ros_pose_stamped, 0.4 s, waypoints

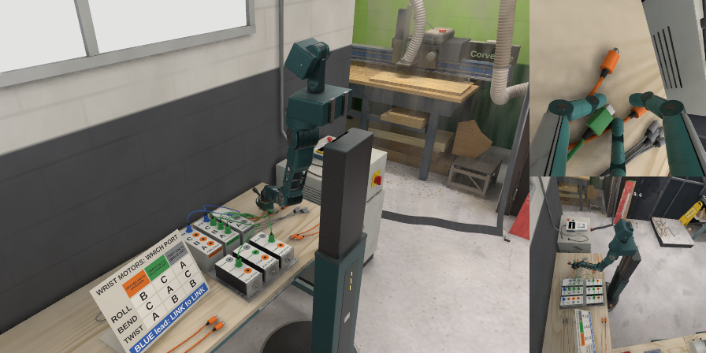R 464 -294 27, 14 -70 -69, -78 -51 36, 39, tips 0 -28 152, 24 14 152, -24 14 153. Base. Camera -713 1184 1252, 56 -67 -48, -78 -63 -2
pose: {position: {x: 0.4644, y: -0.2941, z: 0.0266}, orientation: {x: 0.840, y: -0.377, z: 0.227, w: 0.318}}
gripper: {position: 0.0387}
thumb: {thumb_x: 0.0000, thumb_y: -0.0277, thumb_z: 0.1524}
index: {index_x: 0.0240, index_y: 0.0138, index_z: 0.1525}
middle: {middle_x: -0.0239, middle_y: 0.0138, middle_z: 0.1525}
base: {forward: 0.0000, left: 0.0000, turn_left: 0.000}

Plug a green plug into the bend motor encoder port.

pose: {position: {x: 0.4622, y: -0.2882, z: 0.0266}, orientation: {x: 0.841, y: -0.375, z: 0.231, w: 0.314}}
gripper: {position: 0.0392}
thumb: {thumb_x: 0.0000, thumb_y: -0.0272, thumb_z: 0.1525}
index: {index_x: 0.0243, index_y: 0.0137, index_z: 0.1524}
middle: {middle_x: -0.0245, middle_y: 0.0140, middle_z: 0.1527}
base: {forward: -0.0001, left: 0.0000, turn_left: 0.000}
